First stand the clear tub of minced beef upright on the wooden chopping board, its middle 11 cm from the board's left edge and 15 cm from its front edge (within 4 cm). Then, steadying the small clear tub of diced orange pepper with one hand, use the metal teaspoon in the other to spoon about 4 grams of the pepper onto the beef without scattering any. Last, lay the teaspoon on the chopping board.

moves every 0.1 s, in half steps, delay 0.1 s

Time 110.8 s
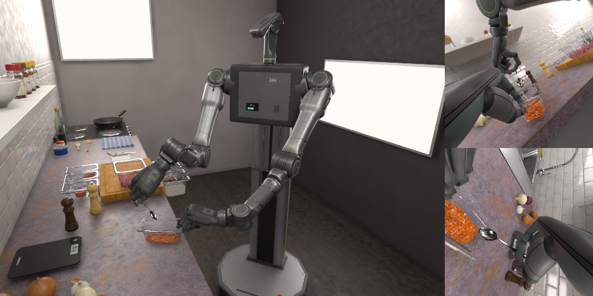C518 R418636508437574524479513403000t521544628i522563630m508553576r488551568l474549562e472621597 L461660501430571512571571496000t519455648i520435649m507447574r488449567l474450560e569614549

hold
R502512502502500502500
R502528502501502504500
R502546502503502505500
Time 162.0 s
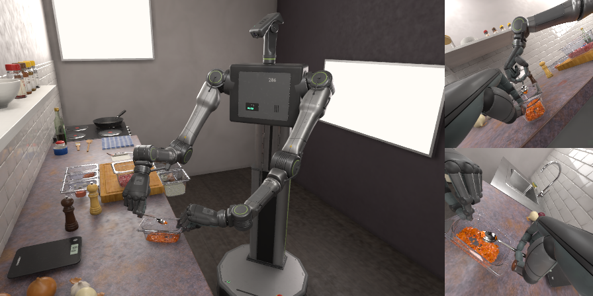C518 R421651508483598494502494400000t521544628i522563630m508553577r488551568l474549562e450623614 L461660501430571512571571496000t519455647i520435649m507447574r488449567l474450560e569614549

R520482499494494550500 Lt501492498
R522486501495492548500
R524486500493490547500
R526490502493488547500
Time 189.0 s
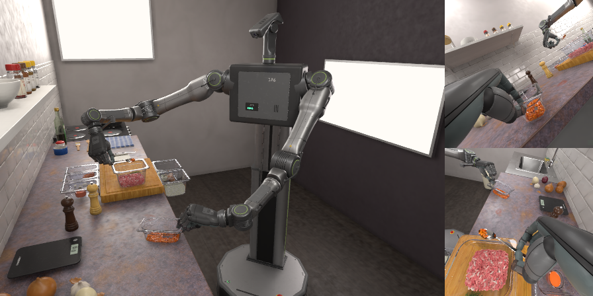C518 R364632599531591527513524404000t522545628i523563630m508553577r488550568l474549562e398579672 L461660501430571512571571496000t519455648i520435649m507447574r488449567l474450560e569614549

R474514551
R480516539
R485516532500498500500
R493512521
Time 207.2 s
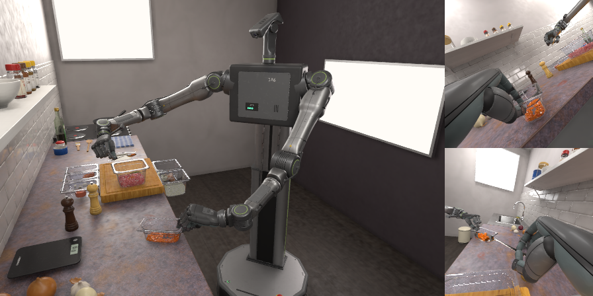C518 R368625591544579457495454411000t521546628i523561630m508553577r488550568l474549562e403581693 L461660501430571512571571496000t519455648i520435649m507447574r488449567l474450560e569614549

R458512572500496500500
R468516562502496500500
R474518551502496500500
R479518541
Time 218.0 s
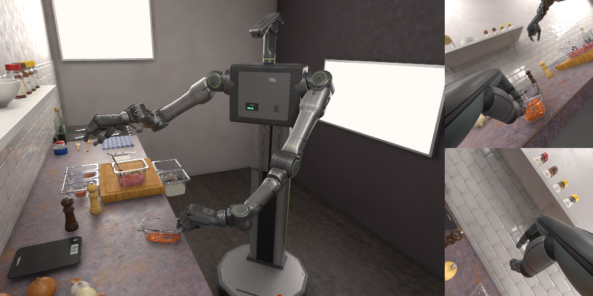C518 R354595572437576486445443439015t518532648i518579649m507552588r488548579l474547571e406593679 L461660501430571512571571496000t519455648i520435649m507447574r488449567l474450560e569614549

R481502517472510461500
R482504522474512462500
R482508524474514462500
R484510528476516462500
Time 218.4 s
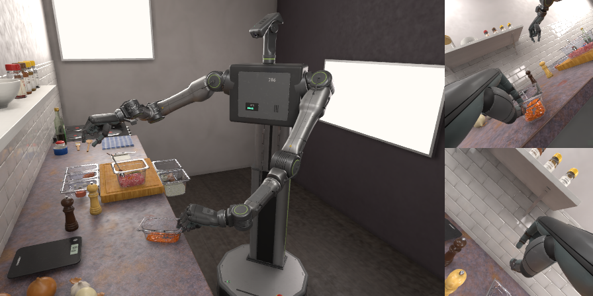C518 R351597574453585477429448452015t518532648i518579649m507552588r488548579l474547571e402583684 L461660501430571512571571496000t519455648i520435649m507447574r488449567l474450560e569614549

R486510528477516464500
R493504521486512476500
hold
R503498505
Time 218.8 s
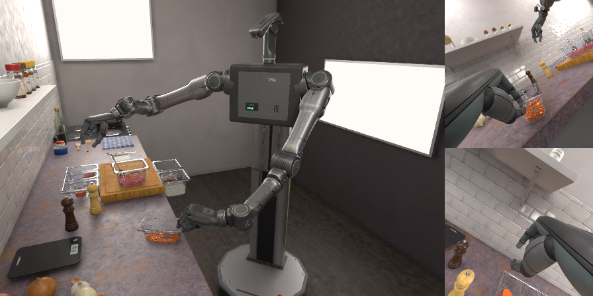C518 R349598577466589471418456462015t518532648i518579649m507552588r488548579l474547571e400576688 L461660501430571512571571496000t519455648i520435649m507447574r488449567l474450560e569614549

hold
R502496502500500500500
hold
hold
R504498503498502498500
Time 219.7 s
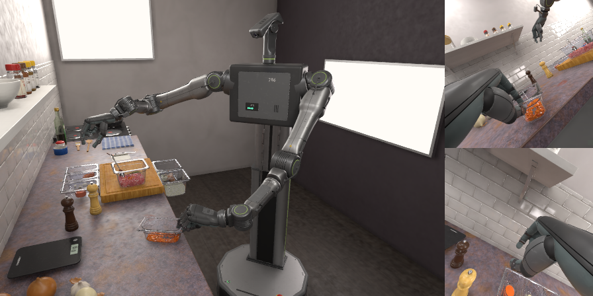C518 R349600579471591469413462468015t518532648i518579649m507552588r488548579l474547571e399573691 L461660501430571512571571496000t519455647i520435649m507447574r488449567l474450560e569614549

R492520541479526464500
R494520542481526465500
R493520543483528465500
R495520544483530465500
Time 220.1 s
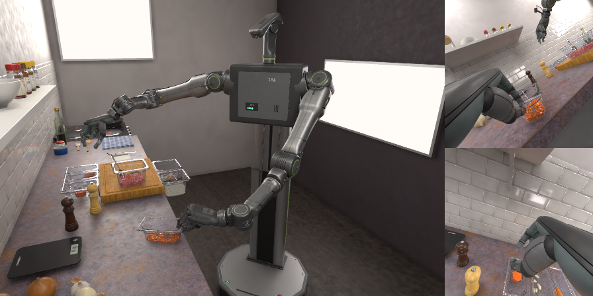C518 R348604585485591462404478484015t518532648i518579649m507552588r488548579l474547571e399565696 L461660501430571512571571496000t519455648i520435649m507447574r488449567l474450560e569614549

R497522546483530465500
R497522546485532465500
R499524548487532466500
R499524548487534468500
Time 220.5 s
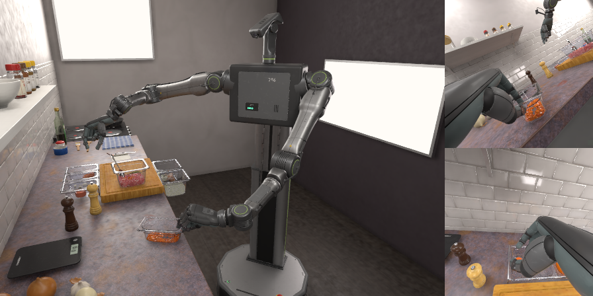C518 R347608592496589455400497502015t518532648i518579649m507552588r488548579l474547571e399559700 L461660501430571512571571496000t519455648i520435649m507447574r488449567l474450560e569614549

R500526551487534468500
R500526551486534470500
R502526551488536470500
R504526553490536470500
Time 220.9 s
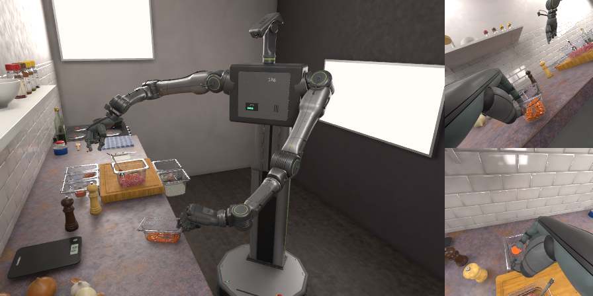C518 R347613599503585448404516521015t518532648i518579649m507552588r488548579l474547571e399553704 L461660501430571512571571496000t519455647i520435649m507447574r488449567l474450560e569614549

R506526554490538470500 Lt502491497
R506526554490538472500
R508528554490538472500
R510528554492538472500
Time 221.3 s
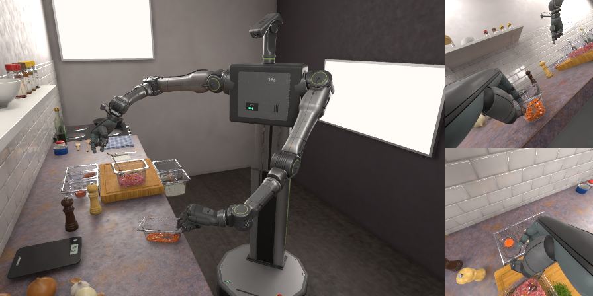C518 R347617607505581442414533539015t518532648i518579649m507552588r488548579l474547571e400548707 L461660501430571512571571496000t519455647i520435649m507447574r488449567l474450560e569614549

R510528554492538472500
R512528552492540472500
R512528552492540474500
R514528551494540475500
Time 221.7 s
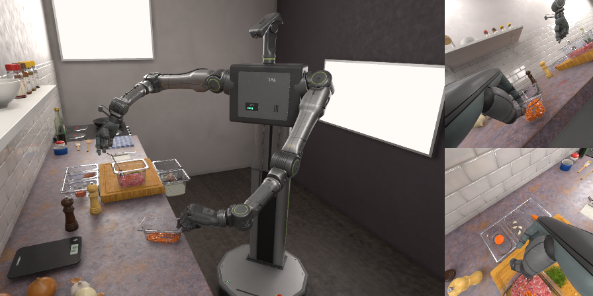C518 R348623616504577436433549556015t518532648i518579649m507552588r488548579l474547571e401544709 L461660501430571512571571496000t519455647i520435649m507447574r488449567l474450560e569614549

R513524547495534479500
R511518536497526483500
R508510524498516490500
hold
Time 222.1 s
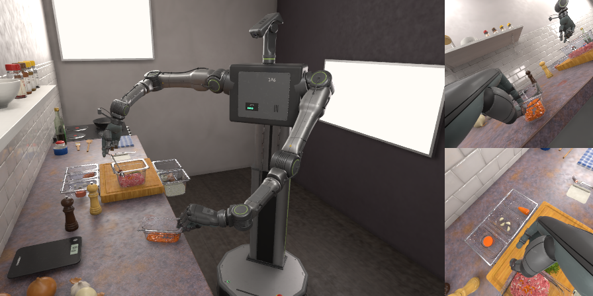C518 R349627622501575434448557564015t518532648i518579649m507552588r488548579l474547571e402542711 L461660501430571512571571496000t519455647i520435649m507447574r488449567l474450560e569614549

hold
hold
hold
hold
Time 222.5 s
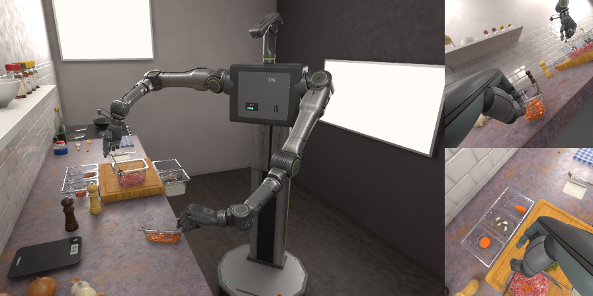C518 R349627622501575434450558565015t518532648i518579649m507552588r488548579l474547571e402542711 L461660501430571512571571496000t519455647i520435649m507447574r488449567l474450560e569614549

R503496505
hold
hold
hold
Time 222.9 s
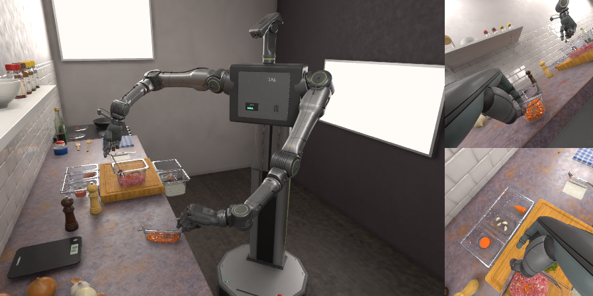C518 R349627623501575434450558565015t518532648i518579649m507552588r488548579l474547571e402542711 L461660501430571512571571496000t519455647i520435649m507447574r488449567l474450560e569614549

hold
hold
hold
hold
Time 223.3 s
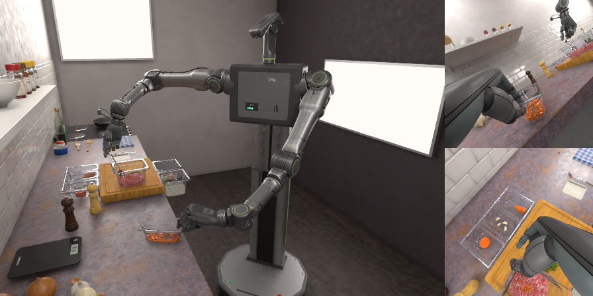C518 R349627623501575434450558565015t518532648i518579649m507552588r488548579l474547571e402542711 L461660501430571512571571496000t519455647i520435649m507447574r488449567l474450560e569614549

R512500504
R519504505t500502500i500499500
R525508506498500502500t500506499i500495499m501500498r500500497l501500498
R527508506t500502500i500498500m501500500r499500500l500499500
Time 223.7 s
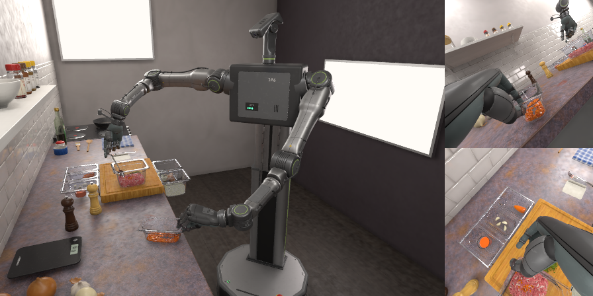C518 R351628623501575434450558565014t518534648i518578649m507552588r488548579l474547571e402541712 L461660501430571512571571496000t519455647i520435649m507447574r488449567l474450560e569614549

R529510507497498504500
R529510507t500503499i500497499m500500499r500500499l500500499
R527510506t500501500i500499500m499500501r501500500l501500500
R525508506m499500501
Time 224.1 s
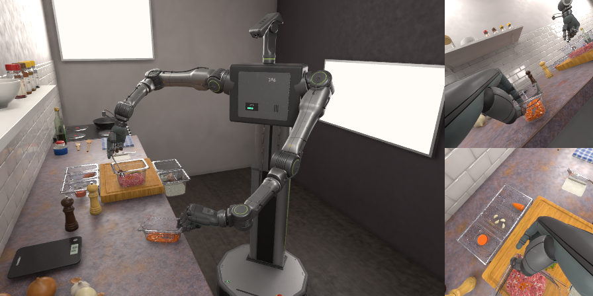C518 R355630623500574433449558564009t518537647i519575648m508552587r488548578l474546570e403541713 L461660501430571512571571496000t519455647i520435649m507447574r488449567l474450560e569614549

R517504505t500503500i500497500m500500498r500501499l500500499
Rt500499500i500501500m500501500r499500501l500500501
Rt500499500i500501500m500500501l500500501
Rt500503499i500497499m500500501r500500499l501500500
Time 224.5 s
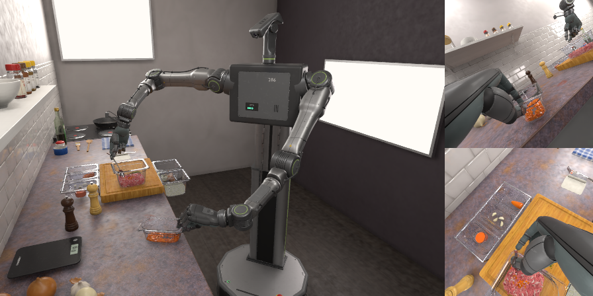C518 R357631624500574433449558564008t518537647i519575649m507552587r488548578l475546570e403541714 L461660501430571512571571496000t519455647i520435649m507447574r488449567l474450560e569614549

Rt500506499i500494499m500500496r500500496l501500497
R504496503m500500496
R504496503498500502500t499497501i499503501m500500502r500500502l500500501
Rm500500503r500500503
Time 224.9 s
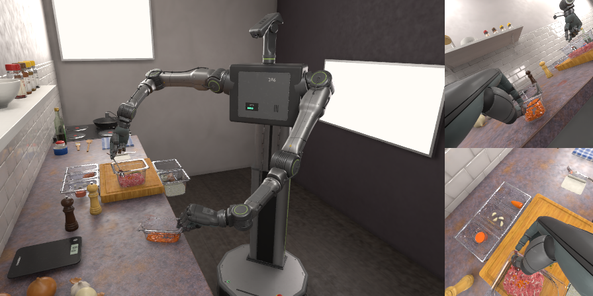C518 R357631624500574433449558564001t518542647i519571648m508552584r488548575l475546568e403541714 L461660501430571512571571496000t519455647i520435649m507447574r488449567l474450560e569614549

Rt500496501i500503501
Rm500500501l500500501
hold
Rt500502500i500498500
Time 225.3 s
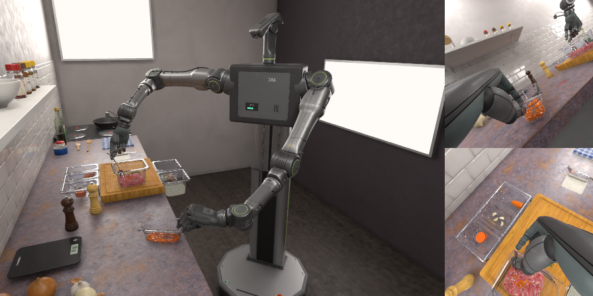C518 R357631624500574432449558563008t518538648i519575649m508552588r488548578l475546571e403541714 L461660501430571512571571496000t519455647i520435649m507447574r488449567l474450560e569614549

R504498501t500504500i500495500
Rt500504500
Rt500504500i500495500
Rt500503500i501495500
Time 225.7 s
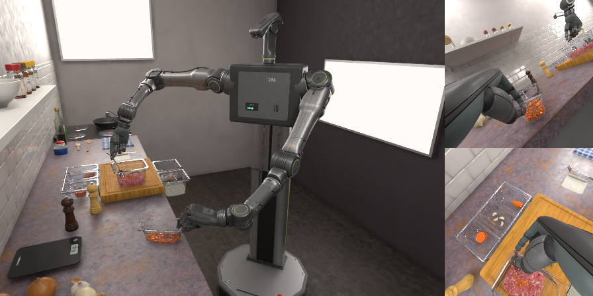C518 R357631624500574432449558563002t518541648i519570649m508552588r488548578l474546571e403541714 L461660501430571512571571496000t519455647i520435649m507447574r488449567l474450560e569614549

Rt500503500i501495500
Rt500503500i501495500
Rt500504500i500495500
Rt500504500i500496500
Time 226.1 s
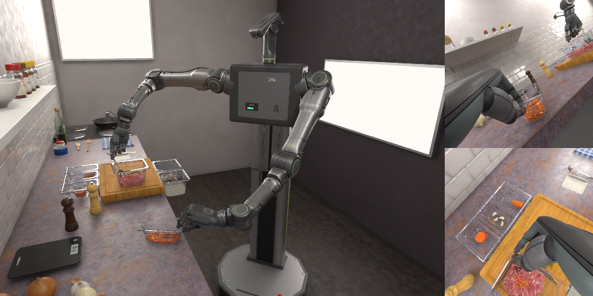C518 R357631624500574432449558563000t518545648i520565650m508552588r488548578l474546571e403541714 L461660501430571512571571496000t519455647i520435649m507447574r488449567l474450560e569614549

Rt500501500
Rt501508497i502490496m500500498r500500499l501500499
Rt501515494i503483493m500500496r500500496l501500497
Rt502520492i504481491
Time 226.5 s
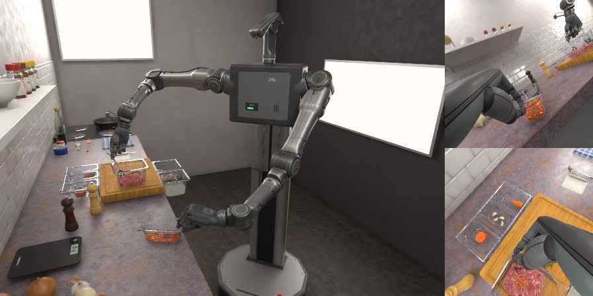C518 R357631624500574432449558563000t518546648i520562649m508552587r488548578l475546570e403541714 L461660501430571512571571496000t519455647i520435649m507447574r488449567l474450560e569614549

Rm500500496r500500496l501501497
Rm500500496r500500497l501501497
Ri503481492m500500496r500500497l501501497
Rm500500496r500501497l500500497
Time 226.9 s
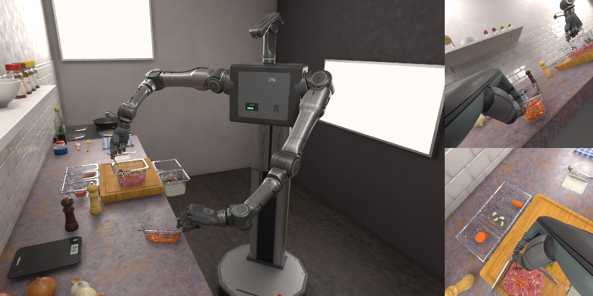C518 R357631624500574432449558563000t518547647i520562649m508552581r488548573l475547566e403541714 L461660501430571512571571496000t519455647i520435649m507447574r488449567l474450560e569614549

Rm500500496r500501497l500500497
hold
Rt503518493m500501497r500501497l500501498
hold
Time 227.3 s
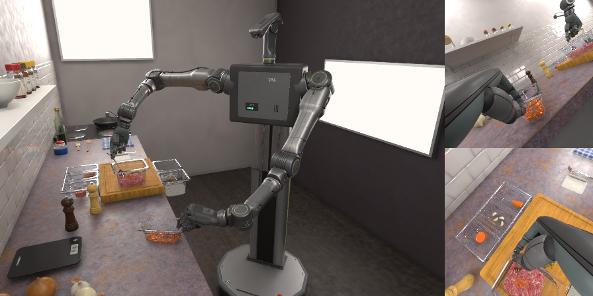C518 R357631624500574432449558563000t518547647i520562649m508552577r489548570l475547563e403541714 L461660501430571512571571496000t519455647i520435649m507447574r488449567l474450560e569614549

hold
Rm500501499r499502499l500501499
hold
hold
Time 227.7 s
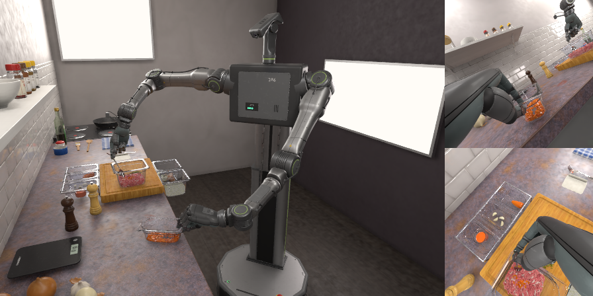C518 R357631624500574432449558563000t518547647i520562649m508553575r488550567l474549561e403542714 L461660501430571512571571496000t519455647i520435649m507447574r488449567l474450560e569614549

hold
hold
hold
hold
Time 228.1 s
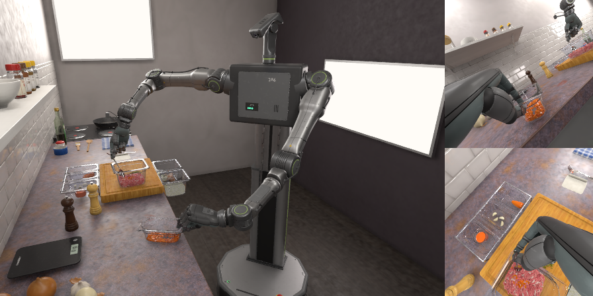C518 R357631624500574432449558563000t518547647i520562649m508554575r488551567l474549561e403542714 L461660501430571512571571496000t519455647i520435649m507447574r488449567l474450560e569614549

hold
hold
hold
hold
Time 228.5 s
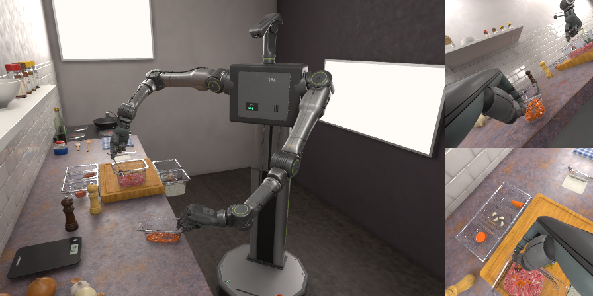C518 R357631624500574432449558563000t518547647i520562649m508554575r488551567l474549561e403542714 L461660501430571512571571496000t519455647i520435649m507447574r488449567l474450560e569614549

hold
hold
hold
hold
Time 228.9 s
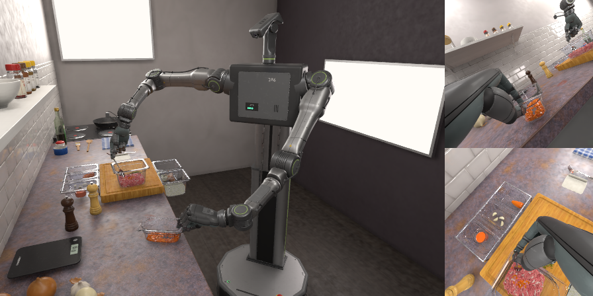C518 R357631624500574432449558563000t518547647i520562649m508554575r488551567l474549561e403542714 L461660501430571512571571496000t519455647i520435649m507447574r488449567l474450560e569614549

hold
hold
hold
hold
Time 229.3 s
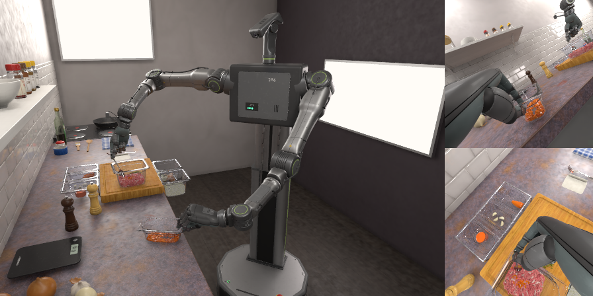C518 R357631624500574432449558563000t518547647i520562649m508554575r488551567l474549561e403542714 L461660501430571512571571496000t519455647i520435649m507447574r488449567l474450560e569614549

hold
hold
hold
hold
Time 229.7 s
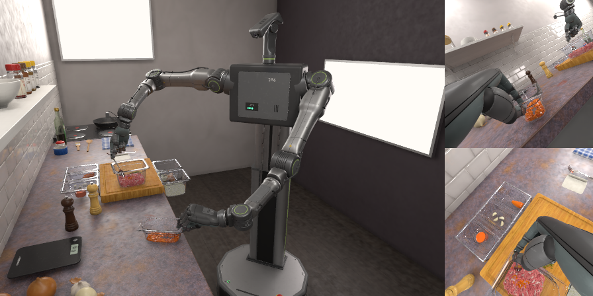C518 R357631624500574432449558563000t518547647i520562649m508554575r488551567l474549561e403542714 L461660501430571512571571496000t519455647i520435649m507447574r488449567l474450560e569614549

Rt504518493r500501499l500501500
hold
hold
hold
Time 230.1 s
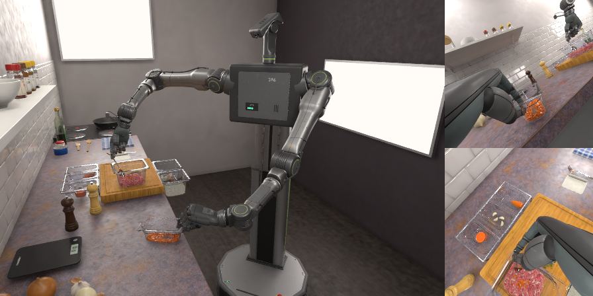C518 R357631624500574432449558563000t518547647i520562649m508554575r488551567l474550561e403542714 L461660501430571512571571496000t519455647i520435649m507447574r488449567l474450560e569614549

hold
hold
Lt501492498
hold
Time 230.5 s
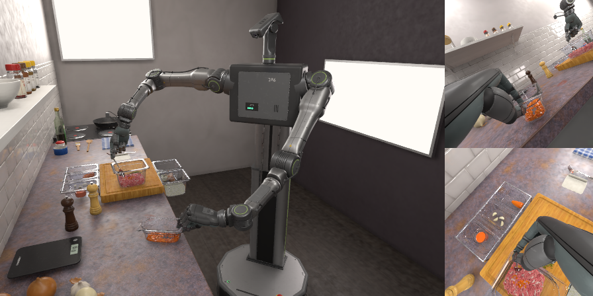C518 R357631624500574432449558563000t518547647i520562649m508554575r488551567l474550561e403542714 L461660501430571512571571496000t519455647i520435649m507447574r488449567l474450560e569614549

hold
hold
hold
hold
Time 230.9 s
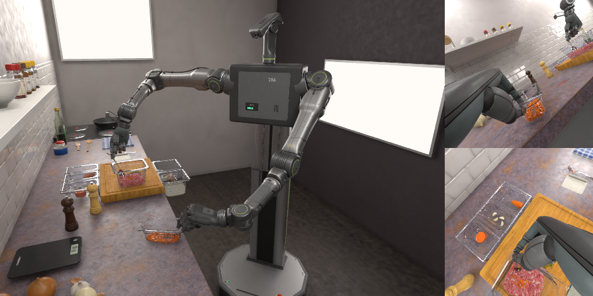C518 R357631624500574432449558563000t518547647i520562649m508554575r488551567l474550561e403542714 L461660501430571512571571496000t519456648i520435649m507447574r488449567l474450560e569614549

hold
hold
hold
hold
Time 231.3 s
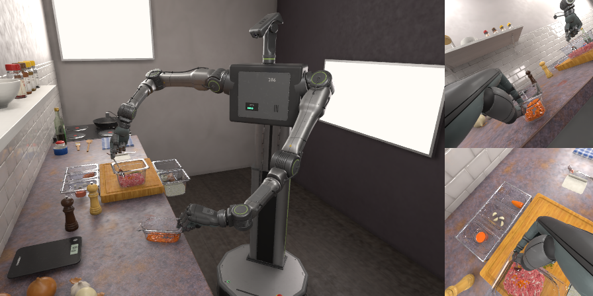C518 R357631624500574432449558563000t518547647i520562649m508554575r488551567l474550561e403542714 L461660501430571512571571496000t519456648i520435649m507447574r488449567l474450560e569614549

hold
hold
hold
hold
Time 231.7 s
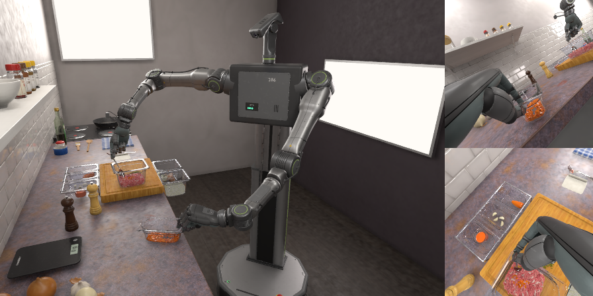C518 R357631624500574432449558563000t518547647i520562649m508554575r488551567l474550561e403542714 L461660501430571512571571496000t519456648i520435649m507447574r488449567l474450560e569614549

hold
hold
hold
hold
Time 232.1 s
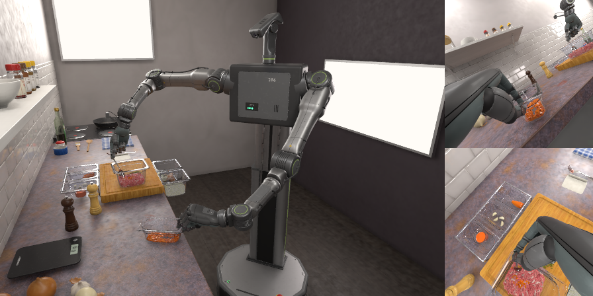C518 R357631624500574432449558563000t518547647i520562649m508554575r488551567l474550561e403542714 L461660501430571512571571496000t519455648i520435649m507447574r488449567l474450560e569614549

hold
hold
hold
hold
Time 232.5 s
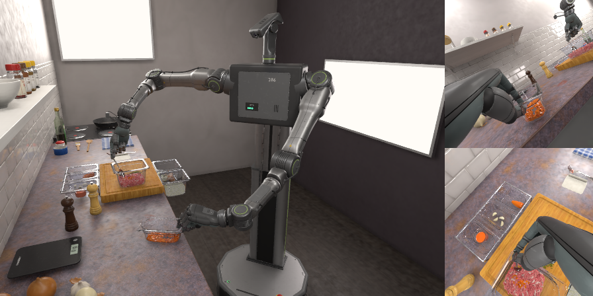C518 R357631624500574432449558563000t518547647i520562649m508554575r488551567l474550561e403542714 L461660501430571512571571496000t519455648i520435649m507447574r488449567l474450560e569614549

hold
hold
hold
hold
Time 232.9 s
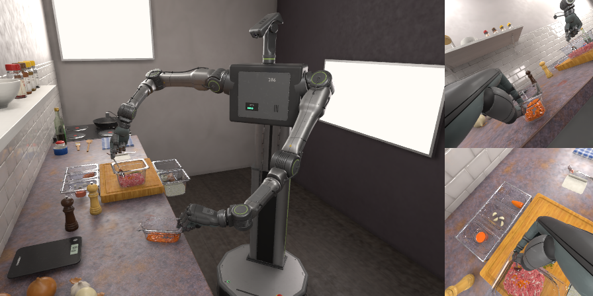C518 R357631624500574432449558563000t518547647i520562649m508554575r488551567l474550561e403542714 L461660501430571512571571496000t519456648i520435649m507447574r488449567l474450560e569614549

hold
hold
hold
hold
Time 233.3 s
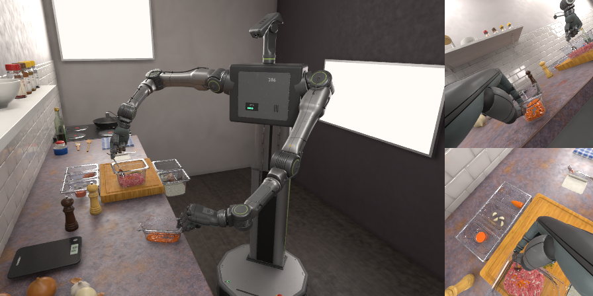C518 R357631624500574432449558563000t518547647i520562649m508554575r488551567l474550561e403542714 L461660501430571512571571496000t519456648i520435649m507447574r488449567l474450560e569614549

hold
hold
hold
hold
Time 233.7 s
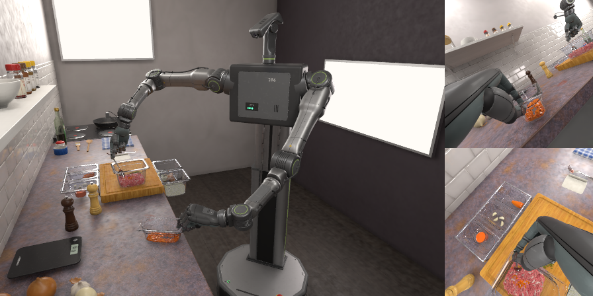C518 R357631624500574432449558563000t518547647i520562649m508554575r488551567l474550561e403542714 L461660501430571512571571496000t519456648i520435649m507447574r488449567l474450560e569614549

hold
hold
hold
hold
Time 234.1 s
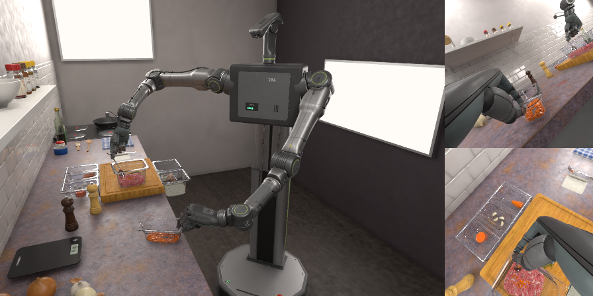C518 R357631624500574432449558563000t518547647i520562649m508554575r488551567l474550561e403542714 L461660501430571512571571496000t519456648i520435649m507447574r488449567l474450560e569614549

hold
hold
hold
hold
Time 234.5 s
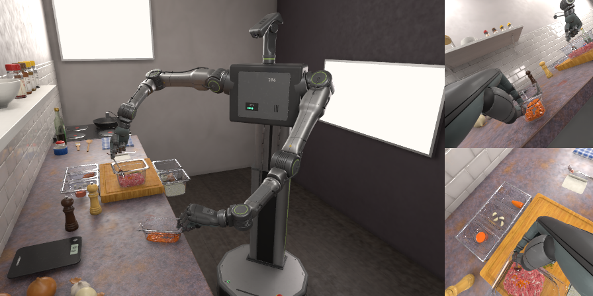C518 R357631624500574432449558563000t518547647i520562649m508554575r488551567l474550561e403542714 L461660501430571512571571496000t519456648i520435649m507447574r488449567l474450560e569614549

hold
hold
Rt504519493
hold
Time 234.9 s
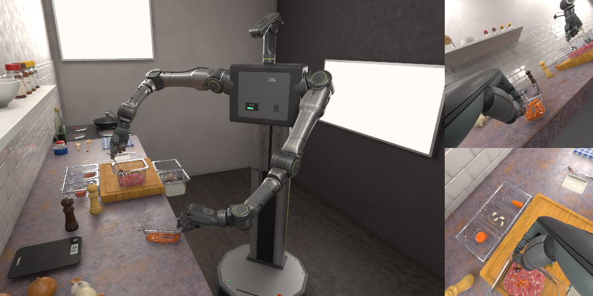C518 R357631624500574432449558563000t518547647i520562649m508554575r488551567l474550561e403542714 L461660501430571512571571496000t519456648i520435649m507447574r488449567l474450560e569614549

hold
hold
hold
hold
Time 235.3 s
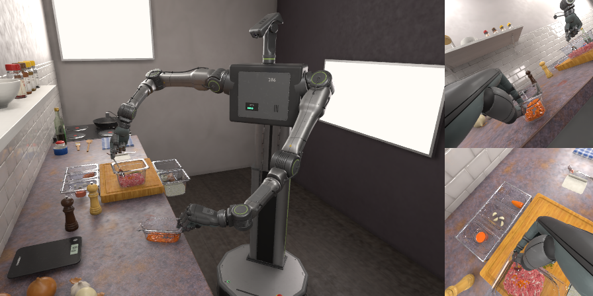C518 R357631624500574432449558563000t518547647i520562649m508554575r488551567l474550561e403542714 L461660501430571512571571496000t519456648i520435649m507447574r488449567l474450560e569614549

hold
hold
hold
hold
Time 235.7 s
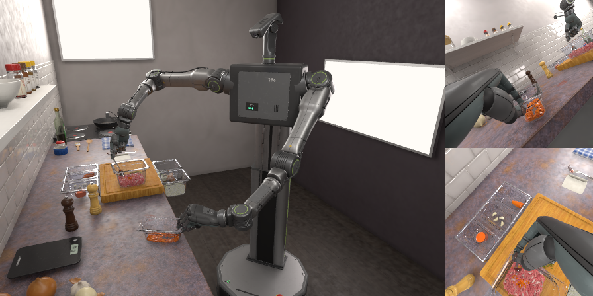C518 R357631624500574432449558563000t518547647i520562649m508554575r488551567l474550561e403542714 L461660501430571512571571496000t519456648i520435649m507447574r488449567l474450560e569614549

hold
hold
hold
hold
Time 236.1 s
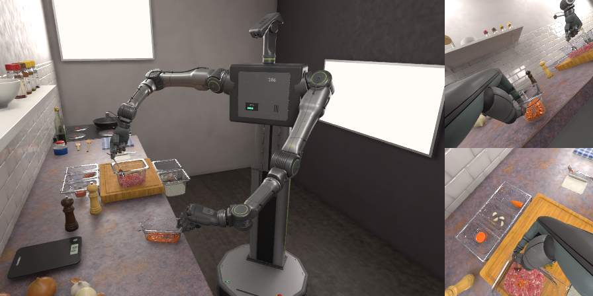C518 R357631624500574432449558563000t518547647i520562649m508554575r488551567l474550561e403542714 L461660501430571512571571496000t519456648i520435649m507447574r488449567l474450560e569614549

hold
hold
hold
hold
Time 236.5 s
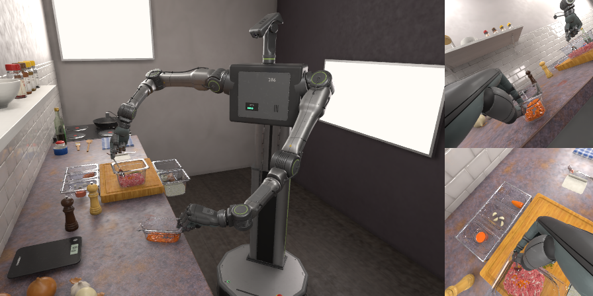C518 R357631624500574432449558563000t518547647i520562649m508554575r488551567l474550561e403542714 L461660501430571512571571496000t519456648i520435649m507447574r488449567l474450560e569614549

hold
hold
hold
hold
